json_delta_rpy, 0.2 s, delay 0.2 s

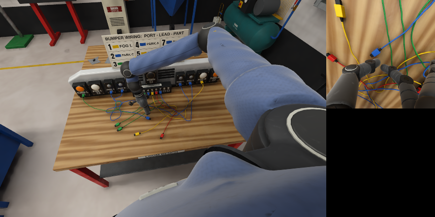R 700 -253 919, -11 -16 -98, 99 -14 -8, 58, tips 0 -12 176, 15 126 155, -15 11 178. Base. Head -30 53. Camera 123 -45 1753, 52 -30 -80, -51 -86 0

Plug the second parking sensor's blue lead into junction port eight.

{"arm": {"position": {"x": -3.2, "y": 6.5, "z": -0.9}, "rotation": {"roll": 0.4, "pitch": -0.2, "yaw": -4.1}}}
